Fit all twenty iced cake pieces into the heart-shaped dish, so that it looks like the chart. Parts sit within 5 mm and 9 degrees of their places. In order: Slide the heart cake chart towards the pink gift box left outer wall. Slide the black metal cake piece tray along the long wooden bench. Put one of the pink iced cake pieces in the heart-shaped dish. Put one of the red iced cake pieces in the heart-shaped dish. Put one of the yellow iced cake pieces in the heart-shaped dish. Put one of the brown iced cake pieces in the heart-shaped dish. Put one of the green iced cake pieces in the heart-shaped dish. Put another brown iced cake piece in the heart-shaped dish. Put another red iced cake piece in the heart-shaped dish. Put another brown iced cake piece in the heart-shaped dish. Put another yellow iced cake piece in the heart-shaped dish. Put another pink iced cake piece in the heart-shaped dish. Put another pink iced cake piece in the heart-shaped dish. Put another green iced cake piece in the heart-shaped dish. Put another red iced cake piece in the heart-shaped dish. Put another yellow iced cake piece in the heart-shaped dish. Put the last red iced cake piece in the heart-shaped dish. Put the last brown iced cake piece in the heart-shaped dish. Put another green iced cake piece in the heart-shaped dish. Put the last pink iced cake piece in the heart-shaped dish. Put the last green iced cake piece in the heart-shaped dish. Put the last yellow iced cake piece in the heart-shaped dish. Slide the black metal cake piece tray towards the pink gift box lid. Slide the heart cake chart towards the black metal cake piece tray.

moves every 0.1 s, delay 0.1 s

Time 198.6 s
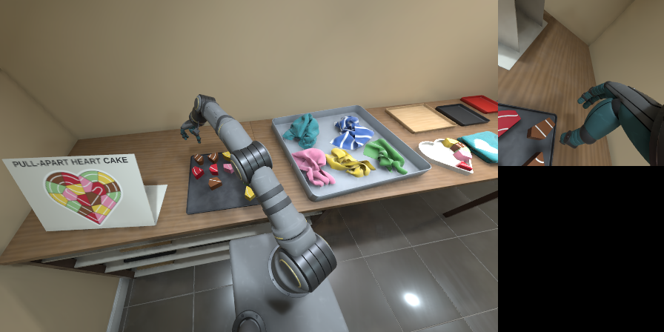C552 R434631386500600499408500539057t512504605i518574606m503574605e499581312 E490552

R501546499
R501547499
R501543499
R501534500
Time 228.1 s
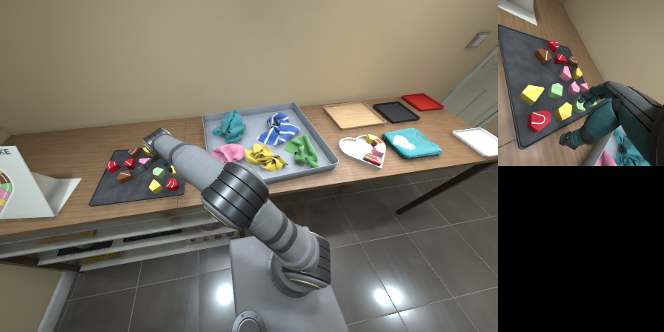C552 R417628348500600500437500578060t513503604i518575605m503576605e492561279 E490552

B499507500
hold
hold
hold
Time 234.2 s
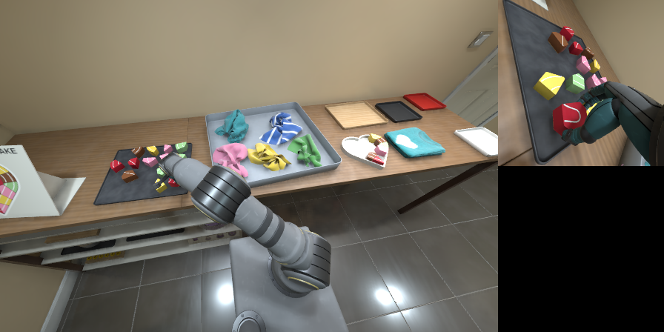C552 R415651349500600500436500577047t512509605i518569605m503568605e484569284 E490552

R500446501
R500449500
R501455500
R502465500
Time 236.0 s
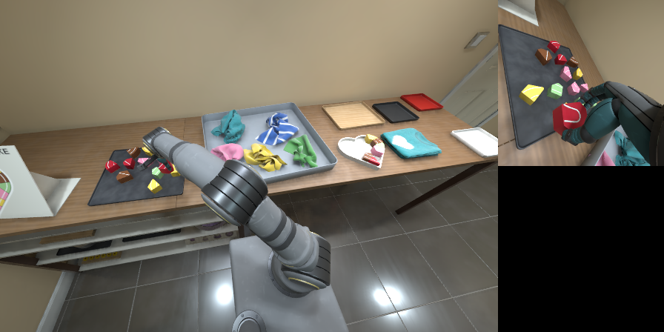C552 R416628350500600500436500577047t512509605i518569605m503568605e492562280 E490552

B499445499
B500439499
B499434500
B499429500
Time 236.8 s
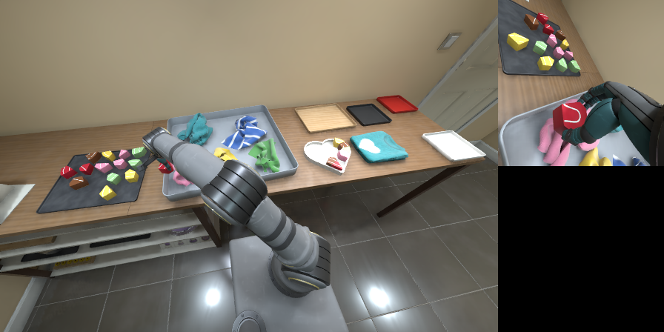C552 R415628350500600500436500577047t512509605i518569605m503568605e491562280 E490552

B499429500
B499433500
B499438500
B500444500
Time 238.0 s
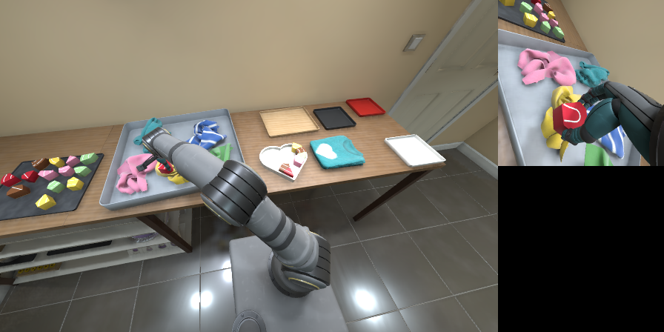C552 R415628349500600500436500577047t513509605i517569606m504568605e490562280 E490552

hold
hold
R506499502
R513500504500501500500
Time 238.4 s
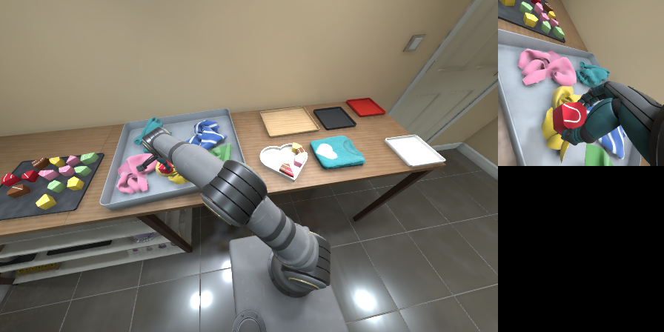C552 R415628349500600500436500577047t513509605i517569606m504568605e491562280 E490552

R526500508
R539500513500502500500
R551501517500503500500
R560501519500504500500
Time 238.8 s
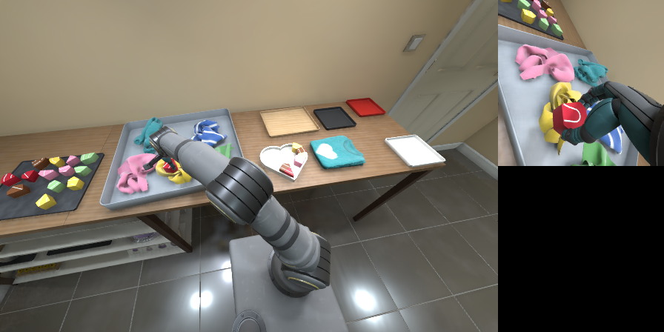C552 R421628351500600500437500577047t513509605i517569606m504568605e494559280 E490552

R566501521500504500500
R568501522500504500500
R568501523499505500500
R568501523499505500500
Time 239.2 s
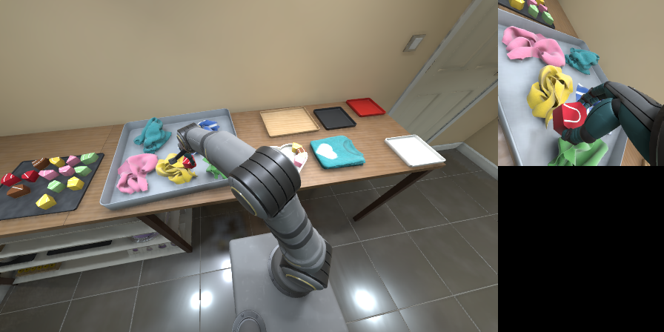C552 R440628357500600500440500580047t513509605i517569606m504568605e504554281 E490552

R569501523499505499500
R569501523500504499500
R569502523500504500500
R569502523500504500500
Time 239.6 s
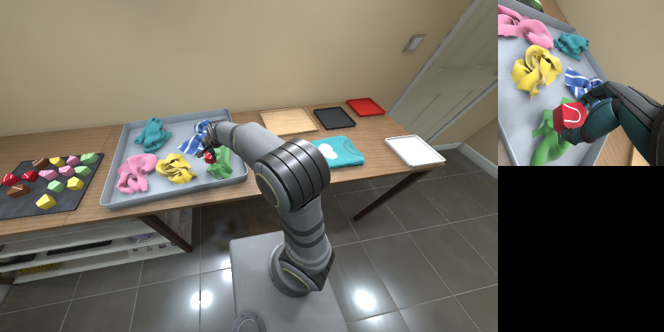C552 R460629364500600500444500583047t513509605i517569606m504568605e513551281 E490552

R569501522500504500500
R569501522500504499500
R568501522500505500500
R568502523500505500500
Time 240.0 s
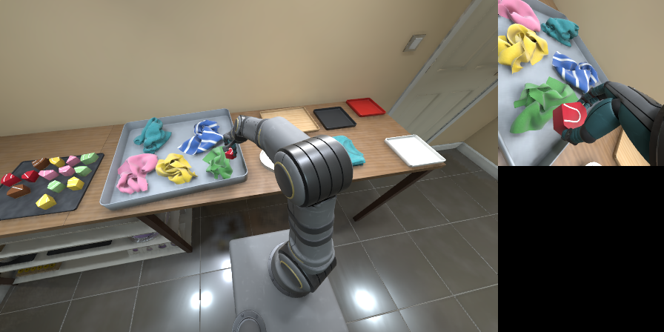C552 R481629370500600500447500585047t513509605i517569606m504568605e520550282 E490552

R568502523500505500500
R568501523500504500500
R568501523500504500500
R568501523500504500500e508506518
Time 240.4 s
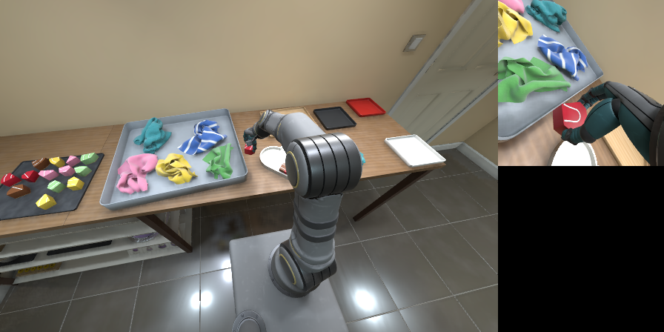C552 R502630377500600500452500588047t513509605i517569606m504568605e524550285 E490552

R568501522500505499500
R568501522500505499500
R568501522500505500500
R569502522500504500500t499506500i501496500m499498500
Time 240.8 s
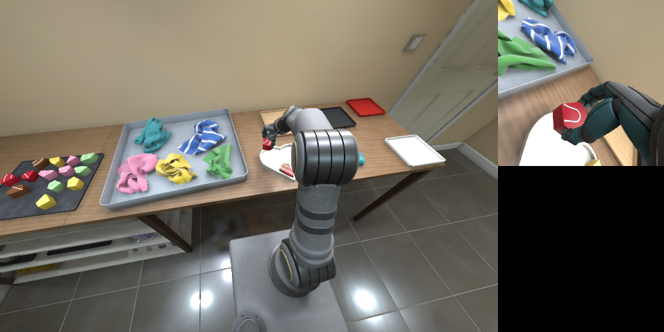C552 R522631383500600499456500590047t513509605i517569606m504568605e527552291 E490552

R569503522500504500500
R567506522500504500500
R559518520500504501500
R549532516500503501500
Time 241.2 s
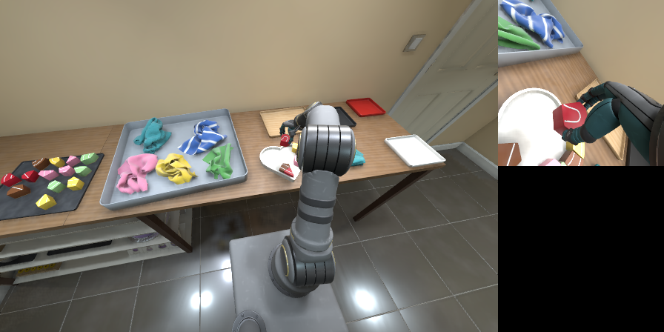C552 R543631390500600499460501591047t512509605i518569606m503568606e532557299 E490552

R532544511500502502500
R517549506
R507542502500501502500t501506499
R502532501
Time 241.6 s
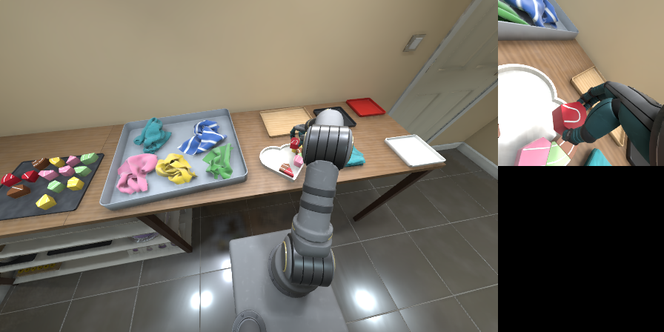C552 R556643394498600499462501592047t512509605i518569606m503568606e538564307 E490552

R501518500
hold
R500503500
hold
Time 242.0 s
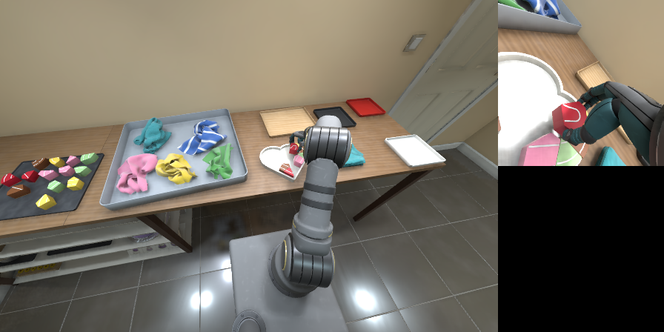C552 R556651394497600499462500593047t512509604i518569606m503568606e540567310 E490552

hold
hold
hold
Rt502505500i499496499
hold
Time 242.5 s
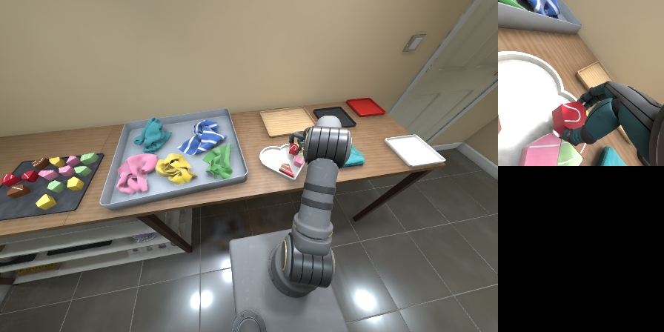C552 R556651394497600499463500593047t512509604i518569606m503568606e540567310 E490552

R500500500500501501500
R500501500501502501500
R501503499502503502500
R500504499
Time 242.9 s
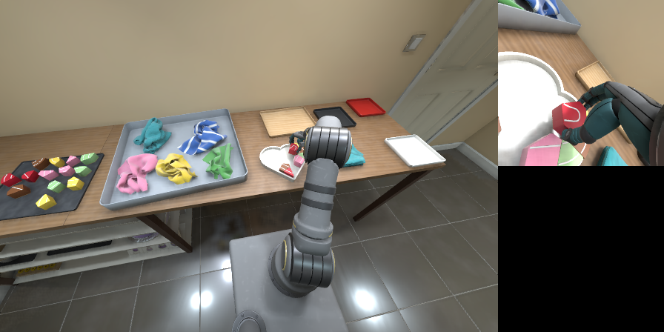C552 R556651394496600499464499593047t514509604i518569605m503568606e540567310 E490552

R500505499
R500506500t499506500m501499500
R500507500
R501507500e498503503
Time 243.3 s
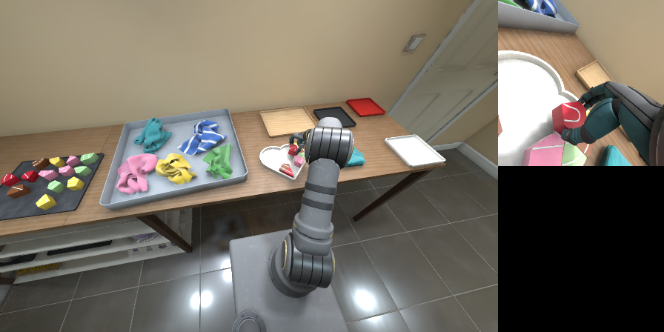C552 R556653394495600501465498594047t513509604i518569605m503568606e540567310 E490552

R501507500
R501507499
R500507500
R501506500
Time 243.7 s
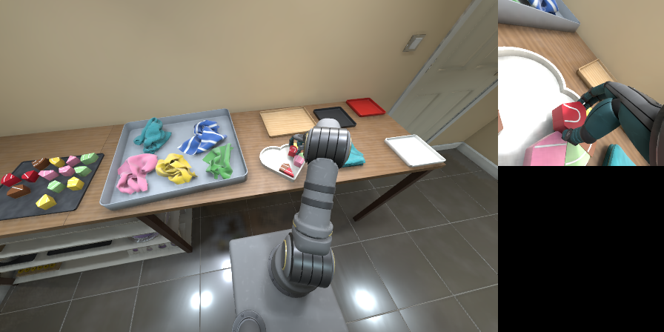C552 R556655394495600501465498594047t512509605i518569605m503568606e540568311 E490552

R502505500
R503503500
R503502500
hold
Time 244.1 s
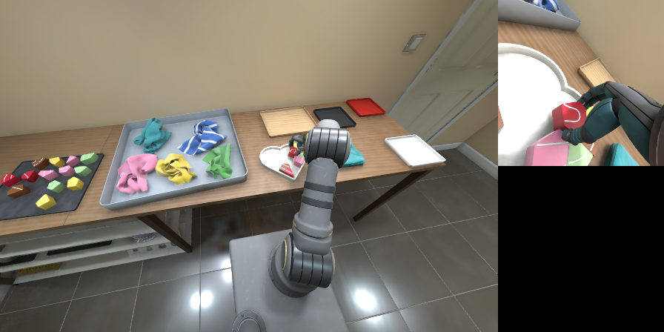C552 R557657394495600501465498594047t513509605i518569605m503568606e541568312 E490552

hold
R500500500
hold
hold
hold
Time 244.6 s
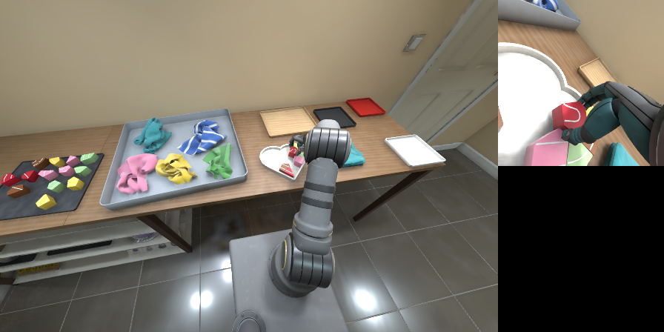C552 R557657394495600500465498594047t513509605i518569605m503568606e541569312 E490552

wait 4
R499500501501500498500
R499501501501500497500
R499501501501500496500
hold
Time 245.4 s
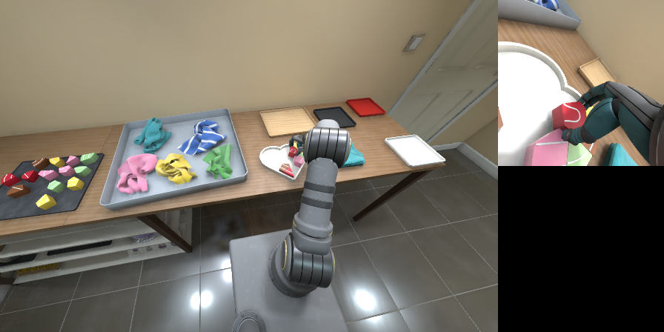C552 R557657394497600501465498594047t513509605i518569605m503568606e540568312 E490552

R500501501
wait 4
R500500501
R500500501500499499500
R500500502
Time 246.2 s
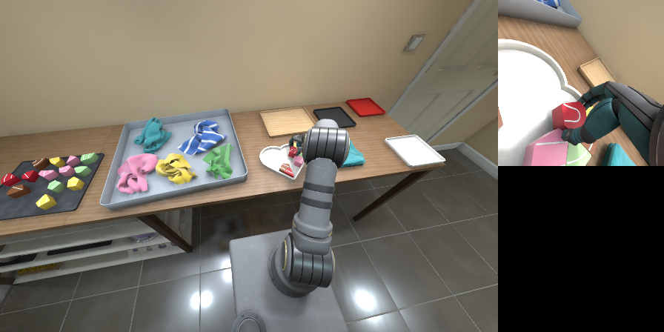C552 R557657394499600501465499594047t513509605i518569605m503568606e540568311 E490552

R500500502500499498500
hold
hold
hold
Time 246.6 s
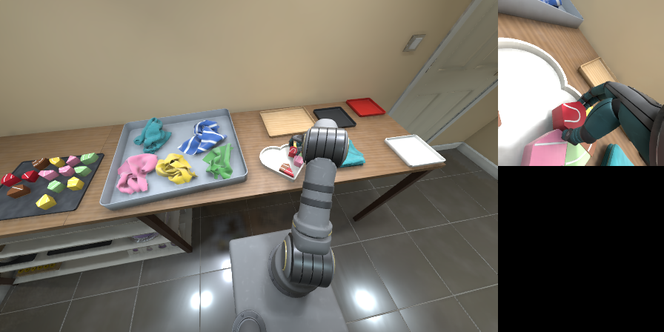C552 R557657394500600501464499593047t513509605i518569605m503568606e539568312 E490552

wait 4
R500501500
hold
hold
R501500500
R501499500
R501498500
Rt501504500i500497500
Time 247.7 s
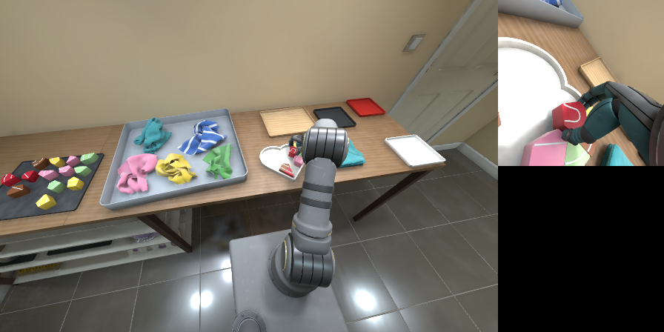C552 R557657394501600501464499593047t513509605i518569605m503568606e539568312 E490552

Rt500501500i500499500m500499500
Rt500499500i500501500m500501500
Rt500499500i500501500m500502500
R500500500t500498500i500502500m500503500
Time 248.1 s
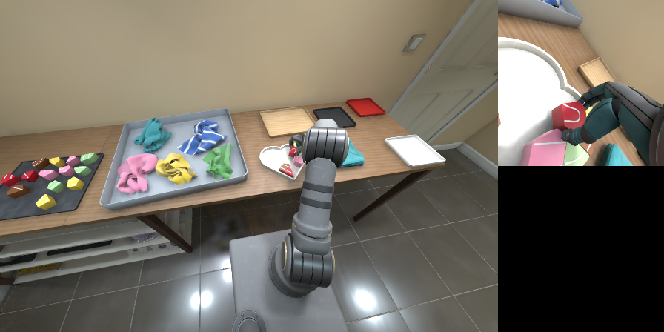C552 R557656394501600501464499593048t513508605i518569605m503568606e539568311 E490552

Rt500498500i500502500
Rm500502500
Rm500502500
hold
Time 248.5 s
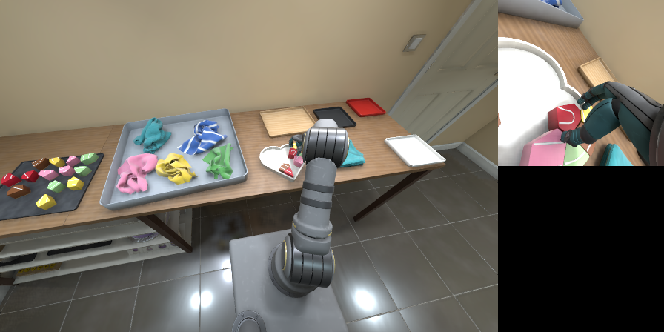C552 R557656394501600501464499593053t513506605i518572605m503572606e539568311 E490552

Rt500501500
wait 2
R500494500
R499488500500499500500
R496475498500498500500m500500499
R491466496500495500500t500499500i500501500
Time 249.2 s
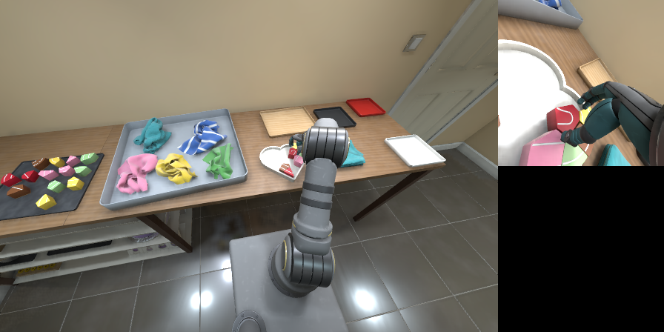C552 R557654394501600501464499593053t513507605i518572605m503573606e539567311 E490552

R478464490500490500500
R465470484500483500500
R454477478499479500500
R449481476499476500500t500499500i500501500m500501500
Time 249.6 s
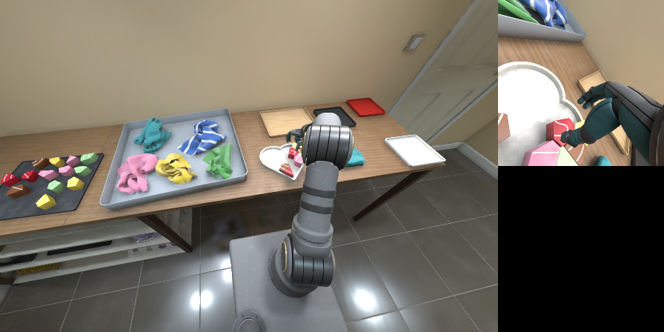C552 R550645391501600502454499589054t513506605i518573605m503573605e537562306 E490552

R448482475499476500500
R448483475499475500500
R448483476499475500500
R448483476499475500500t500499500i500501500
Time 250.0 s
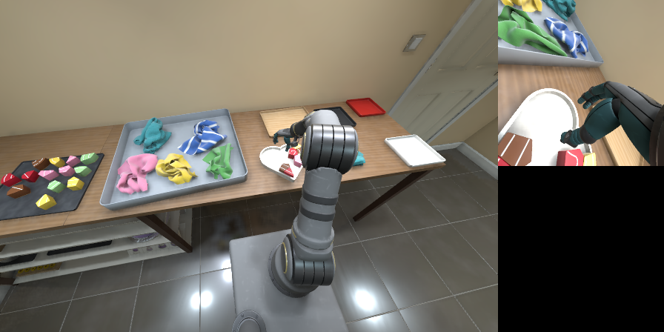C552 R534639384501600501433500574055t513505605i518573605m503573605e534557300 E490552

R447483476499475500500
R448483476499476500500t500499500m500501500
R447483476499476501500
R447484476499475501500t500499500i500501500
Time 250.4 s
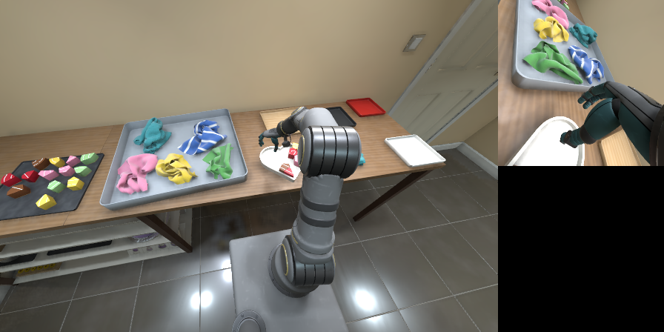C552 R518634377501600501416501554057t513505605i518574605m503574605e531554295 E490552

R447484477499475501500
R447486477499475500500t500499500m500501500
R448489477499476500500
R448493476499475500500i500501500
